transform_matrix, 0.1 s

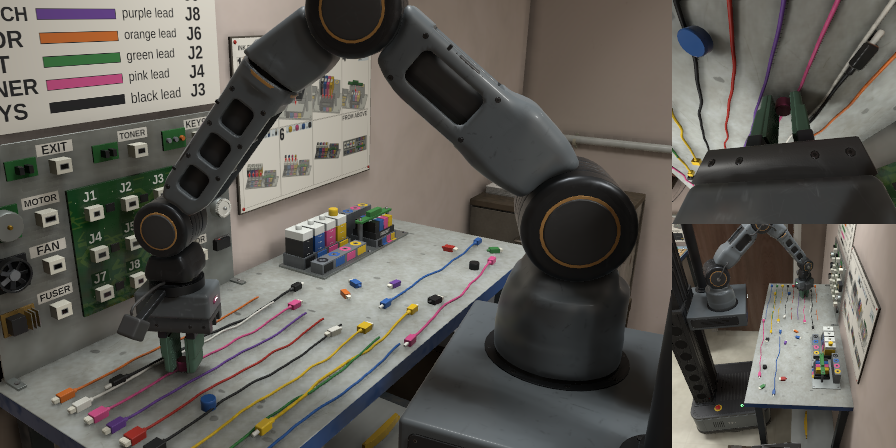R 509 118 871, 0 0 -100, 94 34 0, 18. Base. Camera 4 690 1301, 42 -85 -32, -90 -44 0
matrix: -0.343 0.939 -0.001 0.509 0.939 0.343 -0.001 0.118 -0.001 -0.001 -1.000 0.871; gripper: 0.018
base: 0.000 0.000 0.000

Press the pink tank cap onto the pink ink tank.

matrix: -0.343 0.939 -0.001 0.512 0.939 0.343 0.000 0.090 0.000 -0.001 -1.000 0.897; gripper: 0.000
